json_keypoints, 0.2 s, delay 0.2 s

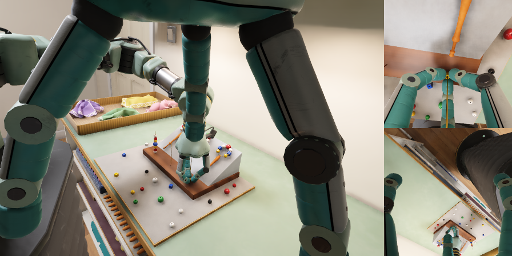R 330 -171 360, 0 0 -100, -57 82 0, 142, tips 0 -82 147, 71 41 147, -71 41 147. L 478 233 47, 0 0 -100, 87 -48 0, 6, tips 0 10 146, 10 -6 145, -10 -6 146. Base. Camera 299 -282 448, 29 87 -41, 95 -29 7
{"right": {"points": [330.1, -171.4, 480.3, 376.3, -237.4, 360.0, 283.2, -104.7, 360.6], "thumb": [0.0, -81.8, 146.7], "index": [70.7, 40.7, 146.7], "middle": [-70.8, 40.7, 146.7]}, "left": {"points": [478.3, 232.9, 166.7, 489.5, 226.9, 46.7, 466.7, 239.5, 46.8], "thumb": [0.0, 10.2, 145.7], "index": [9.7, -6.3, 145.3], "middle": [-9.7, -5.9, 145.9]}, "base": [0.0, 0.0, 0.000]}

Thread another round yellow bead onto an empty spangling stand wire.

{"right": {"points": [330.2, -171.4, 480.3, 376.4, -237.3, 359.9, 283.4, -104.6, 360.6]}, "left": {"points": [478.4, 233.2, 166.8, 492.0, 225.7, 46.8, 464.3, 241.1, 46.9], "thumb": [0.0, 13.4, 146.0], "index": [13.4, -8.7, 146.1], "middle": [-12.9, -7.3, 146.2]}, "base": [0.2, 0.0, 0.000]}
